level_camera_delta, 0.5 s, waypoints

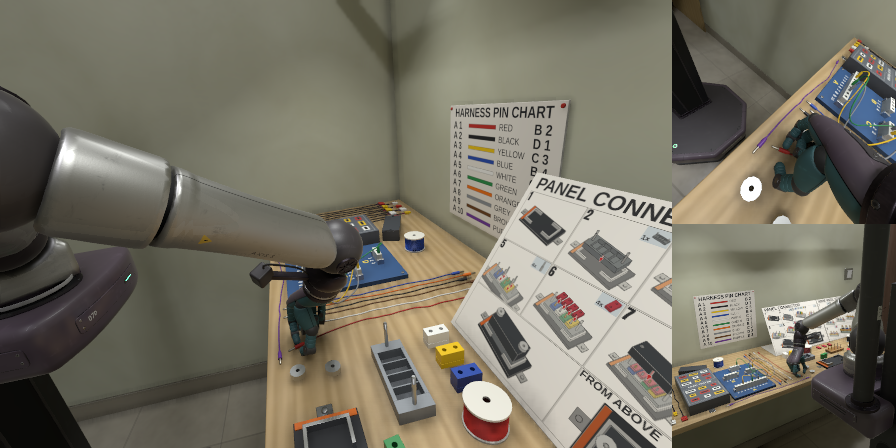R -112 401 452, -13 96 -24, -44 16 88, 12, tips 16 27 113, 17 65 114, 6 43 71, -9 40 63, -21 39 57. Base. Camera 405, -4 35 94, 99 12 0

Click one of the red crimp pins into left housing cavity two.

R498512504513496507516t501491492i499513490m500500504r499500502l500500502 B500500500
